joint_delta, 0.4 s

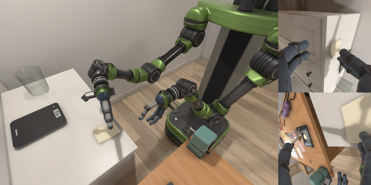R joints 1 62 59 -106 78 -56, 814 -46 886, 24 64 -73, -25 -69 -68, 126, tips 0 -75 146, 12 74 147, -12 74 146. L joints -27 23 122 -26 -55 -165, 666 14 844, 78 -8 -62, 61 -6 79, 59, tips 0 39 146, 12 -38 147, -12 -37 147. Torso joints 258. Camera 931 300 1366, -45 -58 -68, -78 62 -1

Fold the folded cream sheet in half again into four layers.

R509502500523547493500t500500500i500500500m500500500 L500500499500500500501t500500500i500500500m500500500
